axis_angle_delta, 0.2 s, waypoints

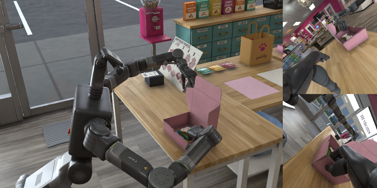R 537 -120 821, 15 39 -91, -33 89 32, 5, tips 15 35 125, 24 53 126, 4 55 125, -13 57 122, -27 59 109. L 636 337 890, 8 -25 -97, -30 92 -26, 96, tips 15 12 123, 21 -104 125, 4 -107 126, -13 -107 121, -28 -104 102. Base. Camera 152 -1347 1738, 10 89 -45, 99 -14 -5

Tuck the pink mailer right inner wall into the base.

right position: 0.5 0.5 0.0; rotation: 0.10 0.04 -0.99 7.1; gripper: 0.0; thumb: 0.4 3.6 -1.7; index: -0.5 -1.9 -0.9; middle: 0.1 -0.8 -0.4; ring: 0.1 -0.6 -0.2; little: 0.1 -0.3 -0.1
left position: 0.0 0.0 0.0; thumb: 0.1 0.0 0.0; index: 0.0 -0.2 0.0; middle: 0.0 0.0 0.0; ring: 0.0 0.0 0.0; little: 0.0 0.0 0.0
base: 0.0 0.0 0.0
